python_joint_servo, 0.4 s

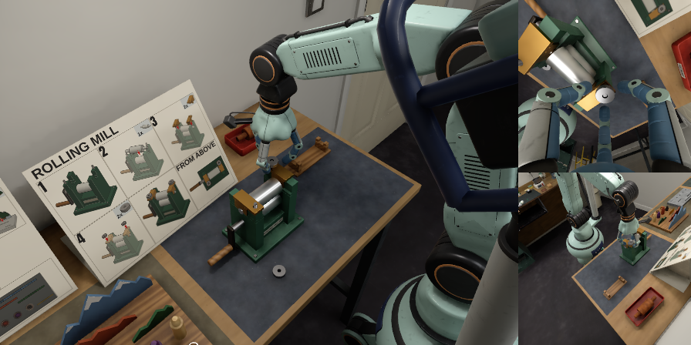R joints 3 2 107 1 61 76, 401 -19 181, 1 0 -100, 19 -98 0, 44, tips 0 -30 146, 26 15 146, -26 15 146. Torso joints 241. Base. Camera 47 519 820, 40 -56 -73, -81 -59 0
arm.servo_j([0.051, 0.036, 1.871, 0.012, 1.065, 1.323])
arm.gripper.move(0.044)
arm.move_thumb(0.000, -0.030, 0.146)
arm.move_index(0.026, 0.015, 0.146)
arm.move_middle(-0.026, 0.015, 0.146)
torso.move(0.241)
base.move(0.000, 0.000, 0.000)

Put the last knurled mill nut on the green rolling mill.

arm.servo_j([-0.072, -0.092, 1.942, -0.009, 1.119, 1.140])
arm.move_index(0.027, 0.015, 0.146)
